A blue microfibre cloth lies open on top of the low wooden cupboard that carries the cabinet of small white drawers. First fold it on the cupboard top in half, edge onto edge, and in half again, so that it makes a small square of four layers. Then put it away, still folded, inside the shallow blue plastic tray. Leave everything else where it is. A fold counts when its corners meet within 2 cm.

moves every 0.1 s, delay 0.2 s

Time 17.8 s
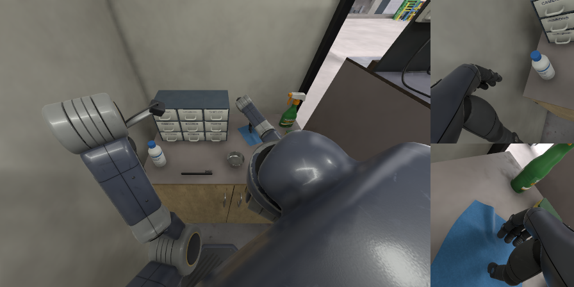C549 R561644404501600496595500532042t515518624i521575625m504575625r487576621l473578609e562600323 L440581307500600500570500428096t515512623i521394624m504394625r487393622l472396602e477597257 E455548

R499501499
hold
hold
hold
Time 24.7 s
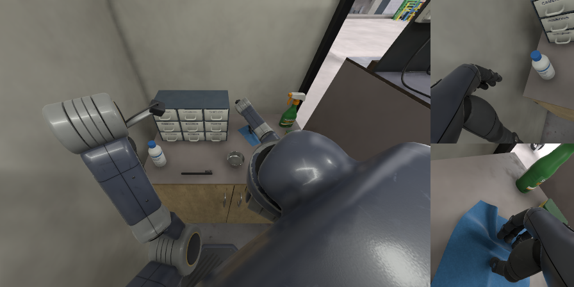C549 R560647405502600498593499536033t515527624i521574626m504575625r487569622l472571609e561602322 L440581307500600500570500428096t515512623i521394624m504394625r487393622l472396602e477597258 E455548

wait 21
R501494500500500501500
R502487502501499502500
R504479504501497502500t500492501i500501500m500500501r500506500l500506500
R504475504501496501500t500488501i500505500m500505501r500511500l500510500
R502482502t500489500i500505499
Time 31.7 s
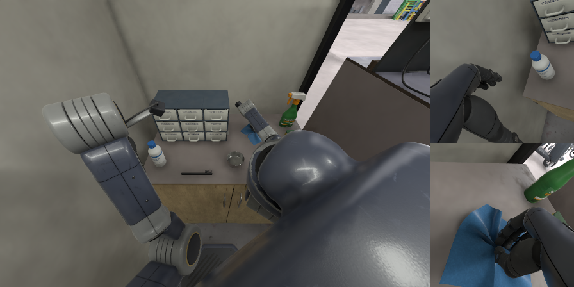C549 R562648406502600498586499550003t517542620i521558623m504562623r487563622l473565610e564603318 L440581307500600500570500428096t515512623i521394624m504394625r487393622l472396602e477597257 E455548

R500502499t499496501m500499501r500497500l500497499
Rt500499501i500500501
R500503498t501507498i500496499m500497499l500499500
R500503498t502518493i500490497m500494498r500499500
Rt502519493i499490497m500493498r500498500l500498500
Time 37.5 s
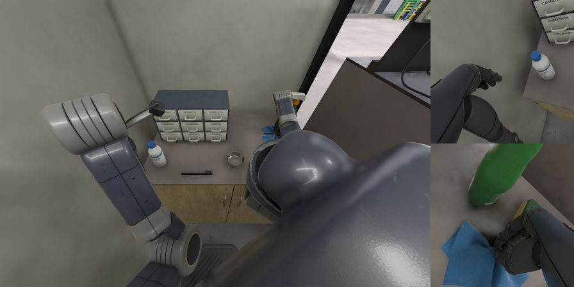C549 R592646403472596500596528502000t516541623i521554625m504552624r487549622l472551609e568593323 L440581307500600500570500428096t515512623i521394624m504394625r487393622l472396602e477597257 E455548

Rm500499500
Rt500502499i500498499m500502500r500504500l500503500
Rt500494501i500505500m500508501r500511500l500509501
Rt499489502i500509501m500512501r500516501l500511500
Rt499488502i500510501r500511500l501512500
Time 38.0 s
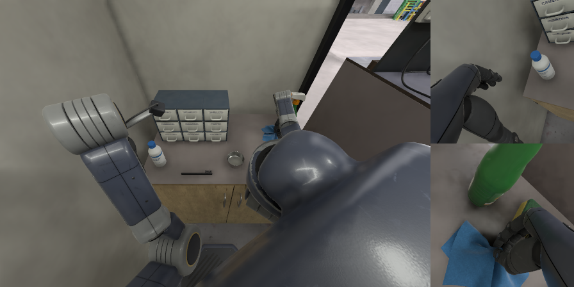C549 R592646402472596500596528502000t516541623i521555625m504553624r487551622l472553609e568593323 L440581307500600500570500428096t515512623i521394624m504394625r487393622l472396602e477597257 E455548

Ri500506501r500506499l501507499
Rt500497500i500502500l500505500
Rl500502500
R500497498500500499500
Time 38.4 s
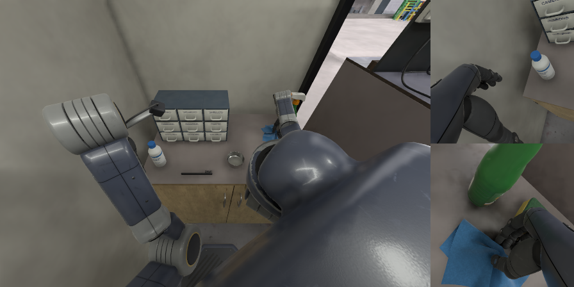C549 R592646402472596500596528502019t515530625i521564626m504564625r487564622l473565609e568593323 L440581307500600500570500428096t515512623i521394624m504394625r487393622l472396602e477597257 E455548

R499488499500499496500
R498478498500497492500
R496473495500494491500e508499494
R493473491501490492500
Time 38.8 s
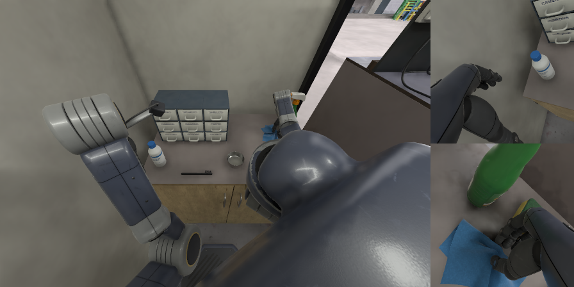C549 R592643403476597499597524503019t515530624i521564625m504564625r487565621l473567609e569593323 L440581307500600500570500428096t515512623i521394624m504394625r487393622l472396602e477597257 E455548

R491474488501486493500
R490477485501483494500
R489480482501482495500
R488482481501482495500
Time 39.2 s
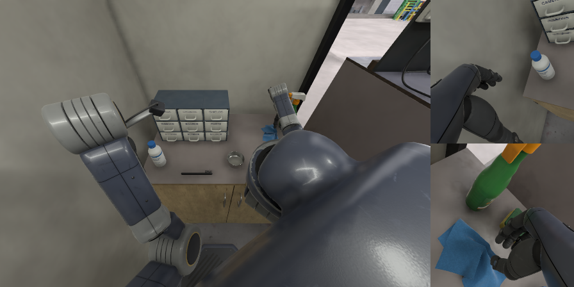C549 R589631399489599498597511520019t515530624i521564625m504564625r487565621l473567609e574596316 L440581307500600500570500428096t515512623i521394624m504394625r487393622l472396602e477597257 E455548

R488484481502482496500
R489485480502482497500e511507477
R489487479501482498500e508509477
R489489477501482498500e499517478
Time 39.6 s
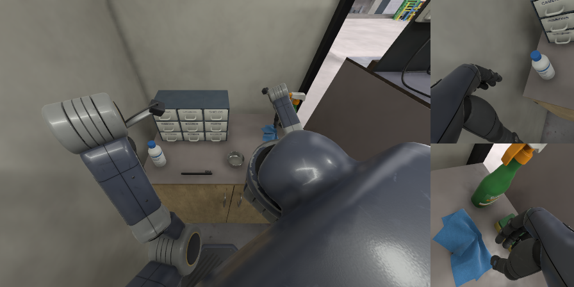C549 R585625392496600498590504543019t515530624i521564625m504564625r487565621l473567609e577600308 L440581307500600500570500428096t515512623i521394624m504394625r487393622l472396602e477597258 E455548

R489490477501482499500e490524479
R490492478501483499500e487523482
R494496485501490499500e491514489
R498498494500497500500
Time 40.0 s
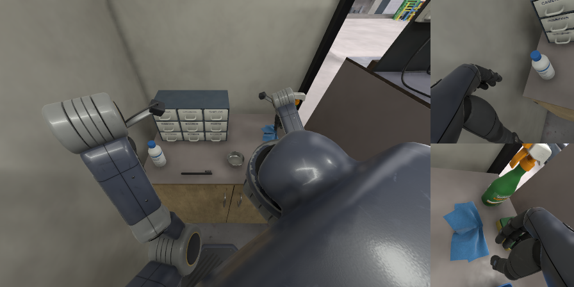C549 R580620383500600499575500567019t515530624i521564625m504564625r487565621l473567609e577607298 L440581307500600500570500428096t515512623i521394624m504394625r487393622l472396602e477597258 E455548

R501499499
hold
R500499499
hold
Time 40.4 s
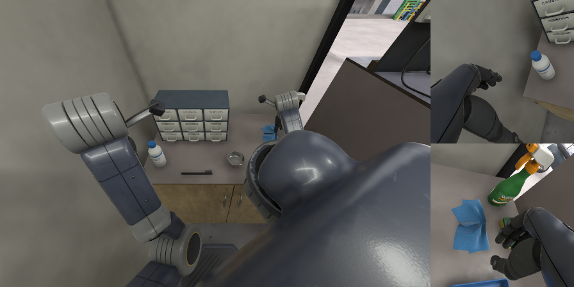C549 R579619380501600500568500573019t515530624i521564625m504564625r487565621l473567609e575611295 L440581307500600500570500428096t515512623i521394624m504394625r487393622l472396602e477597258 E455548

R497503506500496499500t500491500i500508500m500509500r500508500l500508500e496502504
R494511519498489497500t500484500i500515500m500515500r500515500l500515500e488505511
R492519528496484495500t500486500m500514500r500512500e483506515
R490523530496482494500r500508500e482507515
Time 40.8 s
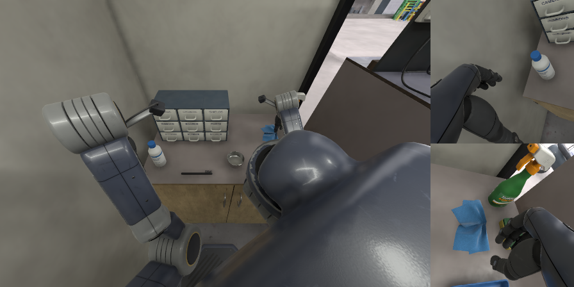C549 R578620382502600499565499576028t515526624i521568625m504568625r487569621l472571609e573611298 L440581307500600500570500428096t515512623i521394624m504394625r487393622l472396602e477597258 E455548

R491526528497483494500e485506512
R492528526498484493500
R493529522500485492500
R494530517501488493500
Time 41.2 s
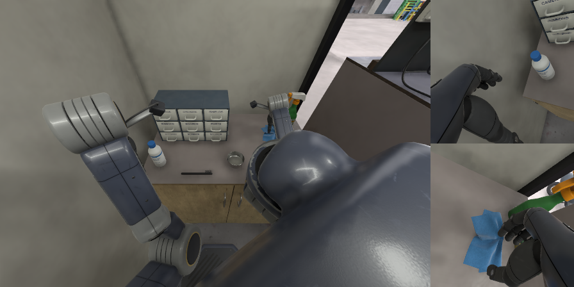C549 R575630394510599494545501589050t515515624i521579625m504579625r487580621l472582609e567613303 L440581307500600500570500428096t515512623i521394624m504394625r487393622l472396602e477597257 E455548

R496528511501493496500
R498522504
R500514500
R500506498
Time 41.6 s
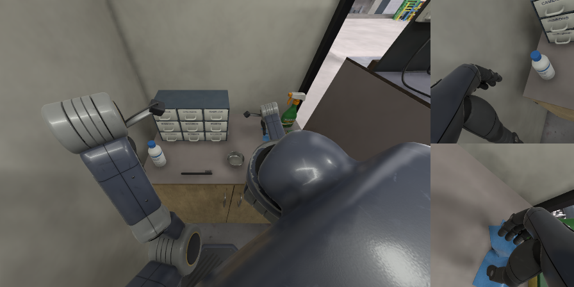C549 R573644402520598496529498596050t515514624i521579625m504580625r487580621l472582609e564615303 L440581307500600500570500428096t515512623i521394624m504394625r487393622l472396602e477597258 E455548

hold
hold
hold
R503498499500499499500
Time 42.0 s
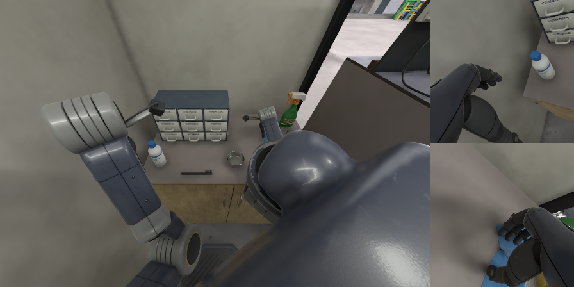C549 R573647402520598496529498596050t515514624i521579625m504580625r487580621l472582609e564615303 L440581307500600500570500428096t515512623i521394624m504394625r487393622l472396602e477597258 E455548

R505498499
R504499499
R502500499
hold
hold
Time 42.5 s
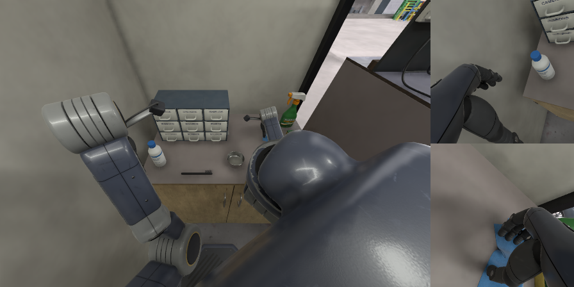C549 R575647402521598496528498596050t515514624i521579625m504580625r487580621l472582609e564615303 L440581307500600500570500428096t515512623i521394624m504394625r487393622l472396602e477597258 E455548

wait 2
R500500498
R500501498
R500501499
R501501499t500491500i500508500m500508500r500508500l500508500
R502501499t501480500i500517500m500516500r500516500l500512498
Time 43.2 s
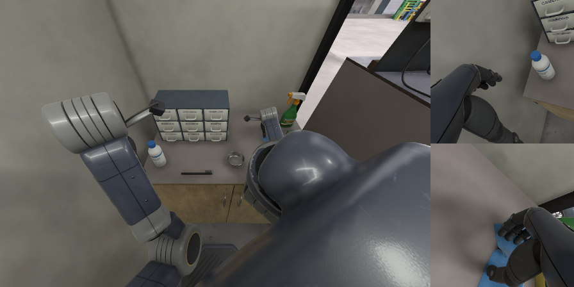C549 R575647402521598496528497596050t515514624i521579625m504580625r487580621l472582609e564615302 L440581307500600500570500428096t515512623i521394624m504394625r487393622l472396602e477597258 E455548

R502501499500499500500t501472498i500521500m500521500r501518500l500515495
R502501498500498500500t502474496l500510496
R502500499t502483495r500508500l499510496
R502500499501499500500t501493497i500502500
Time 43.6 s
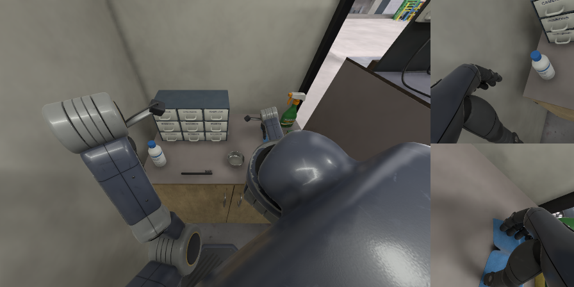C549 R575647403521598496527498596091t515492624i521599626m504598626r487597622l473593608e564615302 L440581307500600500570500428096t515512623i521394624m504394625r487393622l472396602e477597258 E455548

R502499499501498500500t499504502r500503500
R502499499t499509504
R502500499500499500500
R503500499500499500500t500506502
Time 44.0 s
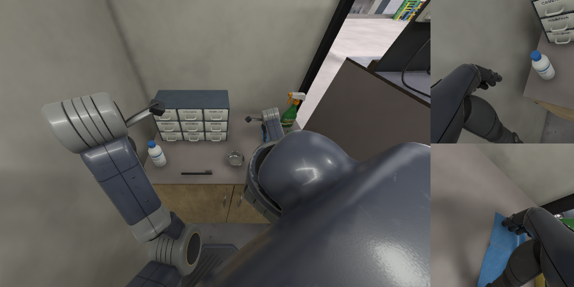C549 R576648403521598497525497597096t516483621i521602625m504602625r487602622l472601604e565615302 L440581307500600500570500428096t515512623i521394624m504394625r487393622l472396602e477597258 E455548

R503501499500499500500m500499500r500498500
R503501499500498500500t500511503i500497501m500496500r500494500l501496502
R503501499t500517503i500494501m500495500
R503501499500499500500i500494501m500495500r500496500l500496502
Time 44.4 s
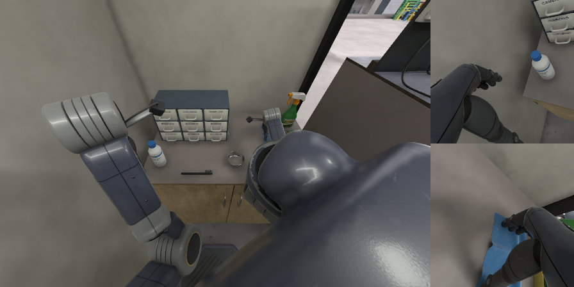C549 R577648403521598498523497597096t515489623i521601626m504602625r488602622l472602604e565615302 L440581307500600500570500428096t515512623i521394624m504394625r487393622l472396602e477597258 E455548

R502502499500499500500t501508502r500497500l500497501
R502502499500498500500t501502500m500498500r500496500l500497502
R502502499t501499500i500501499
R503502499501499500500t501498499i500502499
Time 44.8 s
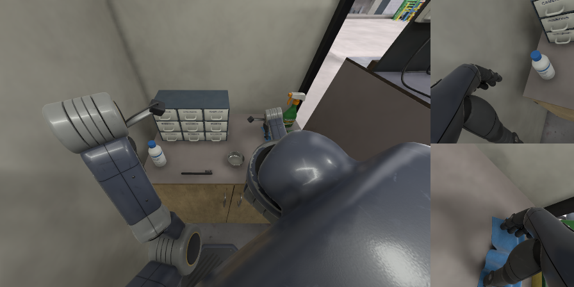C549 R578647403521598497521498598080t514501626i521595627m504596625r488596622l472597606e566615302 L440581307500600500570500428096t515512623i521394624m504394625r487393622l472396602e477597258 E455548

R502502499501499500500t501497499
Rr500499500l500499501
R501501498
Rt500499500r500498500l500498501
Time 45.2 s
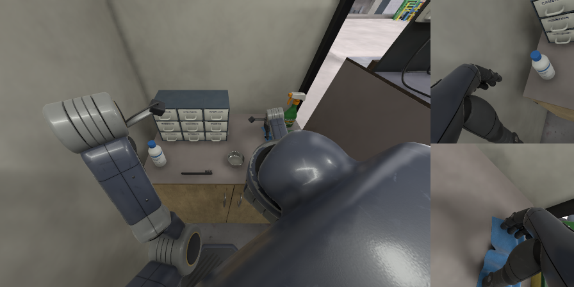C549 R579647403521598498519498598083t515498625i521596626m504595625r488593622l472595607e566614302 L440581307500600500570500428096t515512623i521394624m504394625r487393622l472396602e477597258 E455548

R500501498
hold
R500496498
R500490497500501501500t501499500
R501484496501502503500t501509501i500495500m500497500
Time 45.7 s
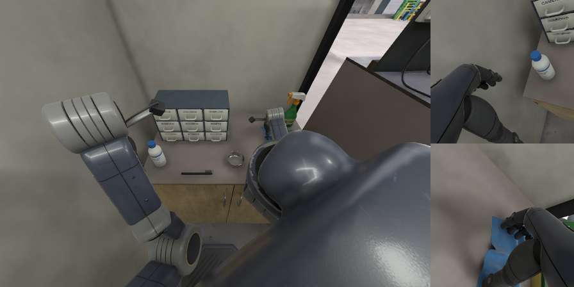C549 R579647403521598498519498598085t514496625i521597626m504595625r488591622l472592608e566614302 L440581307500600500570500428096t515512623i521394624m504394625r487393622l472396602e477597258 E455548

R501481494501504503500t501525501i500487501m500493500
R503479489501507503500t500500499i500500499m500497500r500497500l500497501
R505478484501510504500t500500498i500496499m500491500r500489500l500489501
R507479480501513505500t500499498i500493499m500489500l500490501
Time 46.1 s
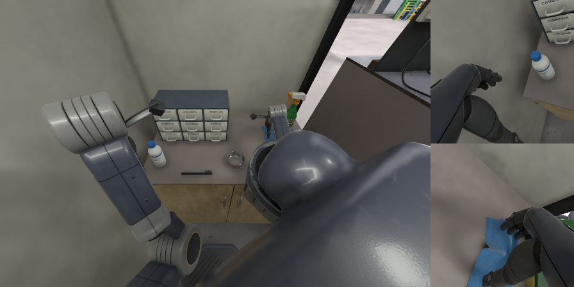C549 R579642402518598498522498597072t515505626i521591626m504592625r488591622l472592608e567614302 L440581307500600500570500428096t515512623i521394624m504394625r487393622l472396602e477597258 E455548

R507481479500514505500t500507499i500489500r500495500l500496500e494505498
R508482478500514504500t500504500i500495500r500497500l500499500e490507500
R507483478501515504500t500505500i500496500e489507500
R506487483501512503500t500509500i500495500m500497500e492505501
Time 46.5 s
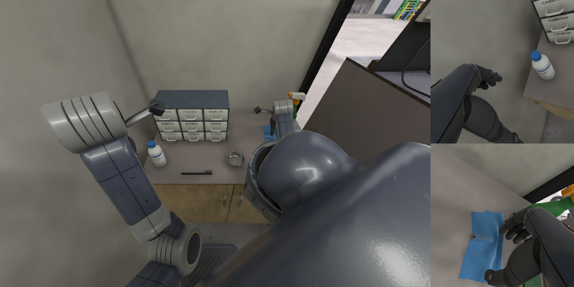C549 R581633394511599497540499592058t515509624i521583625m504581625r488581622l472582609e566615300 L440581307500600500570500428096t515512623i521394624m504394625r487393622l472396602e477597258 E455548

R503494491t501524497i500487499m500493499
Rt500503500i500498500m500499500
Rt500494500i500504500m500503500
Rt499488501
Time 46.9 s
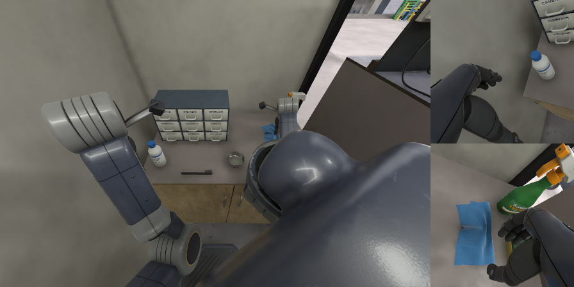C549 R584628387506600497554499584041t515520624i521576625m504577625r488580622l472582609e563618300 L440581307500600500570500428096t515512623i521394624m504394625r487393622l472396602e477597258 E455548

Rm500502500
R499499500500499500500t500496500i500503500m500503500r500503500l500502500
R495503508499493499500t500496500i500503500m500503500l500503500
R491507516498486497500
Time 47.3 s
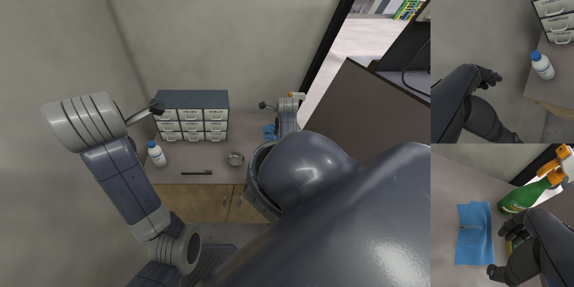C549 R583628387506600497554500584049t515515624i521579625m504579625r488580622l472582609e563618300 L440581307500600500570500428096t515512623i521394624m504394625r487393622l472396602e477597258 E455548

R489511519498484496500
R490514519499484496500
R490515518499483495500
R491517516500483495500
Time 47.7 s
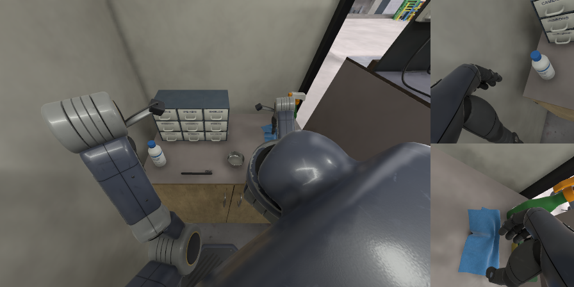C549 R580632395511599495536501593056t515511624i521582625m504582625r488582622l472585609e563616303 L440581307500600500570500428096t515512623i521394624m504394625r487393622l472396602e477597258 E455548

R492520514501485495500
R493522510501488496500
R496520505501493498500
R499517501
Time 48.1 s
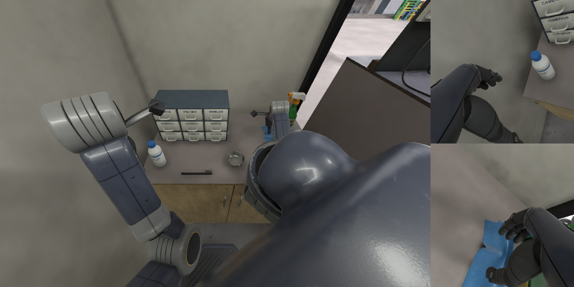C549 R577640402520598498513500599056t515511624i521582625m504582625r488582622l472585609e562616304 L440581307500600500570500428096t515512623i521394624m504394625r487393622l472396602e477597258 E455548

R500509499
hold
hold
hold
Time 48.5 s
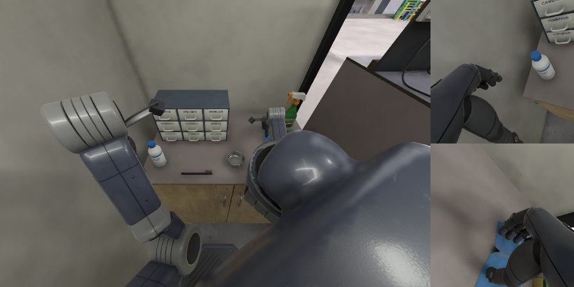C549 R576647403521598499509499600056t515511624i521582625m504582625r488582622l472585609e561617303 L440581307500600500570500428096t515512623i521394624m504394625r487393622l472396602e477597258 E455548

hold
R500500498
R500501498
R501501499
R501502499
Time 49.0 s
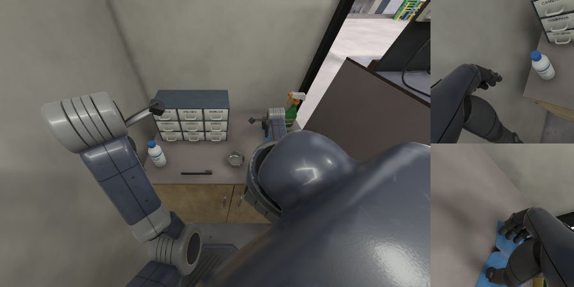C549 R576647403520598499509499600056t515511624i521582625m504582625r488582622l472585609e561617302 L440581307500600500570500428096t515512623i521394624m504394625r487393622l472396602e477597258 E455548

hold
hold
R501502499t500492500i500509500m500508500r500508500l500507499
R502502499500502500500t500484500i500518500m500514500r500514500l500512497
R502502499t500482499i500520499
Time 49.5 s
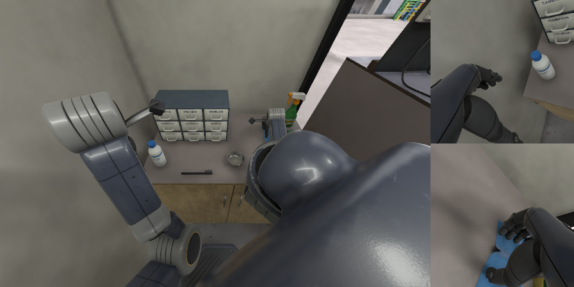C549 R576647404521598500509498600056t515511624i521582625m504582625r488582622l472585609e561617303 L440581307500600500570500428096t515512623i521394624m504394625r487393622l472396602e477597258 E455548

R502502499499502500500t501484499i500510499
R502502499500502500500t502490499i500499500l500502499
R501501499500502500500
R501501499500502500500t501506501i500497501m500498500r500496500l500497501
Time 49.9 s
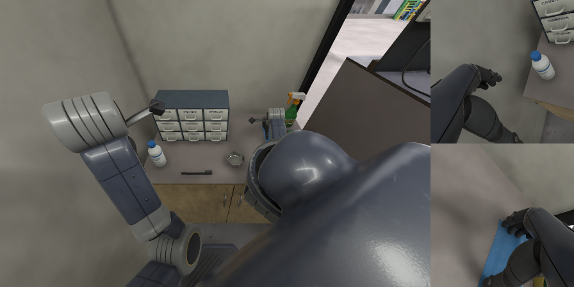C549 R577647404521598499511499599089t514495624i521601625m504596625r488596622l472596606e561617303 L440581307500600500570500428096t515512623i521394624m504394625r487393622l472396602e477597258 E455548

R502502499500502500500t501518502i500493501m500496500
R502502499500502500500t501529502i500488502m500493500
R502503500500502500500t501530501i500487502m500493500
R502504500500502500500t502519500i500492501r500497500l499501500
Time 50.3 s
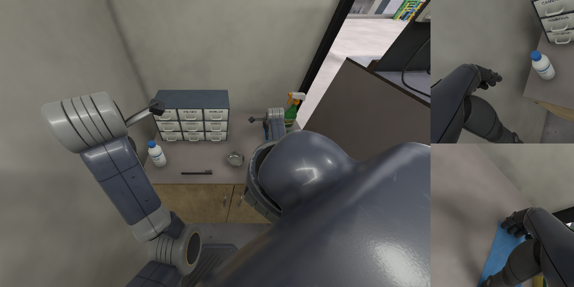C549 R578647405521598499514499599086t514495624i521597626m504594625r488593622l473592608e561617304 L440581307500600500570500428096t515512623i521394624m504394625r487393622l472396602e477597258 E455548

R502504500500502500500t502507499i500497499r500495500l499500500
Rt502499499m500498500r500493500l500497500
Rt502499499i500496499m500494500r500491500l500492500
R500503498499501500500t502499499r500491500l500492500
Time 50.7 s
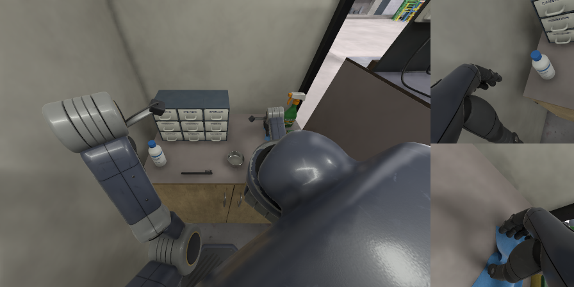C548 R579647405521598498517498599055t514517625i521586627m504588625r488590622l472590609e561616305 L440581308500600500570500428096t515512623i521394624m504394625r487393622l472396602e477597258 E455548

Rt501499500m500495500l500494500
Rm500497500r500495500l500496500
Rt500499500
Rr500497500l500498500
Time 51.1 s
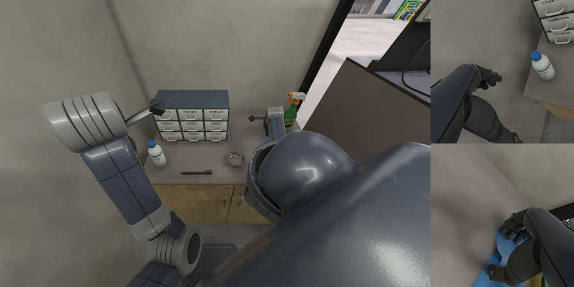C549 R578647405521598498518499598053t515515624i521585626m504582625r488580622l472581609e561616305 L440581307500600500570500428096t515512623i521394624m504394625r487393622l472396602e477597258 E455548

Rt500498500m500499500
Ri500497499l500499500
R500502497
Ri500497500m500499500l500499500
R500501498500500500500t500499500i500498500m500498500r499498500l500498500
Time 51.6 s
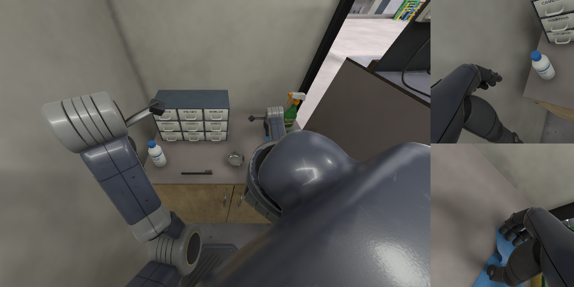C549 R578647405521598498518498598051t515515624i521583625m504580625r488576622l472578609e561616305 L440581307500600500570500428096t515512623i521394624m504394625r487393622l472396602e477597258 E455548

Ri500498500
hold
Ri500498500r500499500l500499500
Rm500499500
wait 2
Rt500501500r500499500l500499500
hold
Ri500498500
hold
R500496499t501500500i500499500r500501500l500501500
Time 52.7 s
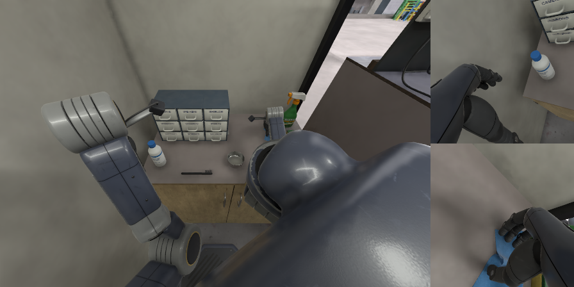C549 R578647405521598498518498598049t515515624i521581625m504577625r487573622l472575609e561616305 L440581307500600500570500428096t515512623i521394624m504394625r487393622l472396602e477597258 E455548

R500491499500500501500t500498500i500501500m500503500r500505500l500504501
R501485498501501502500t500495500i500504500m500506500r500510500l501508500
R502481495501503502500t500494500m500507500r500511500l500510500
R504479490500506503500t500496500
R507478485500511504500l500504500
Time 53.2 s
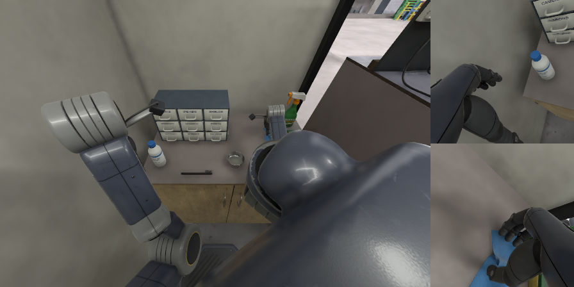C549 R579643404519598498519498598054t515512624i521582625m504581625r487580622l473581610e561615305 L440581307500600500570500428096t515512623i521394624m504394625r487393622l472396602e477597258 E455548

R509479481501514505500
R510480478501515505500
R511481476501515504500
R511482476501516504500
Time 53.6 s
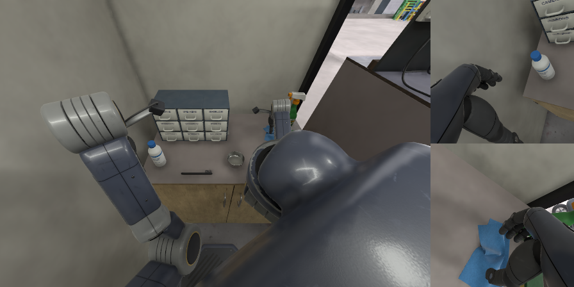C549 R581635399513599497533499594059t515510624i521584625m504584625r487585622l472587609e562616304 L440581307500600500570500428096t515512623i521394624m504394625r487393622l472396602e477597258 E455548

R508487482500512503500
R504493491500506502500
hold
hold
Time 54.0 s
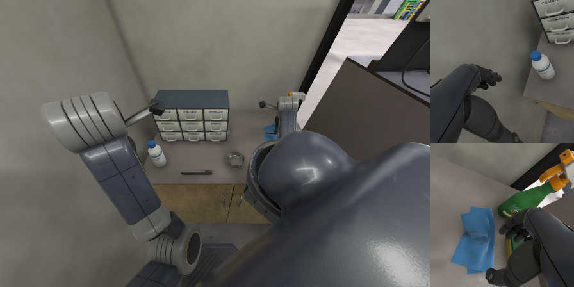C549 R585627390506600496554500584060t515509624i521584625m504584625r487585622l473587609e562617303 L440581307500600500570500428096t515512623i521394624m504394625r487393622l472396602e477597258 E455548

hold
Rt505502501i501504500m500501500
Rt529516500i501516498m500512502r500504500l500501500
Rt551541487i503537490m500536498r499514499l497508497
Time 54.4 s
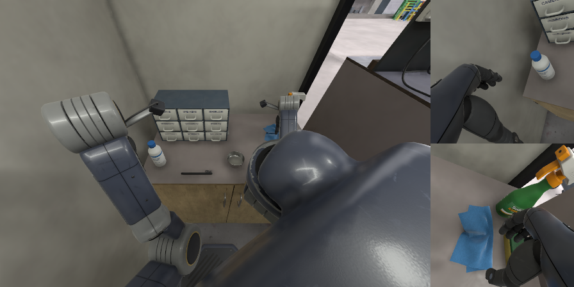C549 R585627389505600496554500584060t515509624i521584625m504584625r487585622l473587609e562617302 L440581307500600500570500428096t515512623i521394624m504394625r487393622l472396602e477597258 E455548

Rt550563469i504547480m500550490r498535493l493519491
Rt521572455i505541475m500548482r496552479l490527484
Rt492558460i503522482m500529483r496543478l491525483
Rt484534476i502509491m500512491l494518484
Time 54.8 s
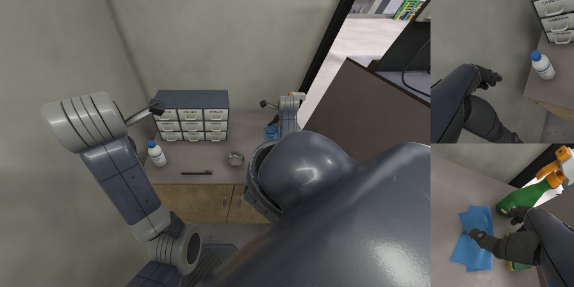C549 R585627390506600496554500584055t572557606i524627612m504627621r486610619l468600604e562617303 L440581307500600500570500428096t515512623i521394624m504394625r487393622l472396602e477597258 E455548

Rt495510492i499499501m500502498
Rt496494506i493478519m500479513r500494505l499502497
Rt492478513i490444529m500432514r502450521l502480512
Rt479466512i493419522m501405481r506408502l510439511
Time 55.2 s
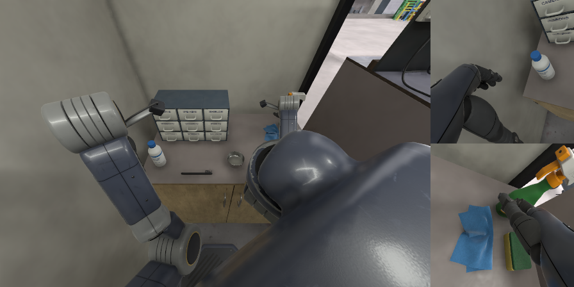C549 R585627390506600496554500584027t562601575i526640601m504646609r482644599l461620588e562617303 L440581307500600500570500428096t515512623i521394624m504394625r487393622l472396602e477597258 E455548

Rt466458501i498429507m502423454r507410463l516422482
Rt465458497m502465454r505447451l512443460
Rt468458496i500482496m501493478l509479461
Rt470458492i499491498m501499493
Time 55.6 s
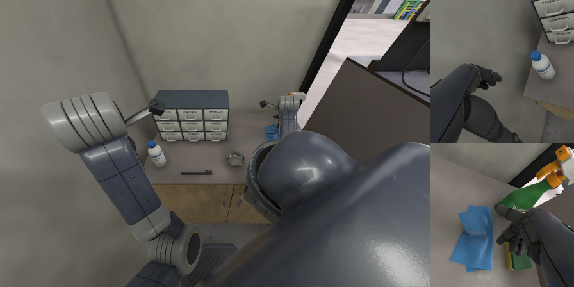C549 R585627389506600496554500584000t554588588i517561628m505546588r489544590l471547589e562617303 L440581307500600500570500428096t515512623i521394624m504394625r487393622l472396602e477597258 E455548

Rt473459491i499494498r500500494
R494503507504499499500t473458490l501500498e499502498
R485510520511499497500i498493498e491508494
R481517529515500496500t485457484i498495498e485511494
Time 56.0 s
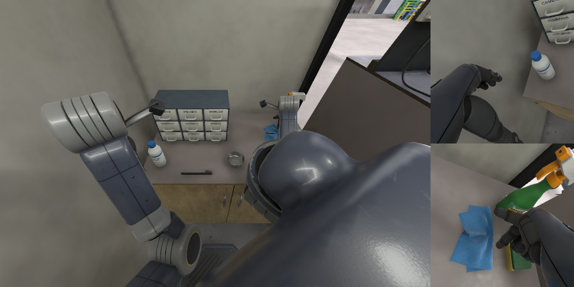C549 R585627390506600497554499584000t551587591i516558627m506543575r490540569l477539560e562617303 L440581307500600500570500428096t515512623i521394624m504394625r487393622l472396602e477597258 E455548

R481521531514500497500t490467495i497500500r500500499e486509497
R485524528509499498500t495489499i497503501
R491527522t495490500i496506501
R496525514t495489501i496507501
